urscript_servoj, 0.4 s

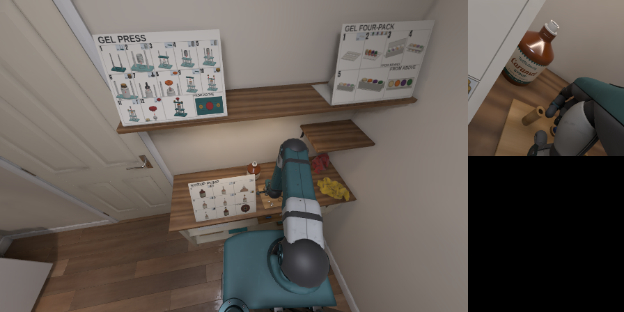R joints 10 80 104 -42 1, 521 -68 905, 1 1 -100, 98 -19 1, 14, tips 17 26 107, 18 66 107, 6 43 74. Torso joints 966. Base. Camera 16 171 1912, 63 -1 -78, -2 -100 0
servoj([0.1808, 1.4043, 1.8160, -0.7328, 0.0136])
rq_move(218)
set_thumb([0.017, 0.026, 0.107])
set_index([0.018, 0.066, 0.107])
set_middle([0.006, 0.043, 0.074])
set_torso([0.966])
set_base([0.000, 0.000, 0.0000])

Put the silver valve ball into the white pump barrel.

servoj([0.2554, 1.5357, 1.8096, -0.8531, 0.0056])
rq_move(227)
set_thumb([0.017, 0.028, 0.106])
set_index([0.018, 0.064, 0.107])
set_middle([0.007, 0.043, 0.074])
